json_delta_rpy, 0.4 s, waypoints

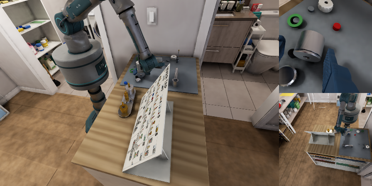R 500 -8 62, -25 66 -71, 94 35 0, 67. Base. Camera 694 -761 615, -23 68 -70, 97 24 -8

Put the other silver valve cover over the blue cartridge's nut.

{"arm": {"position": {"x": -12.7, "y": 22.3, "z": -21.6}, "rotation": {"roll": -0.2, "pitch": -0.5, "yaw": 0.0}}}
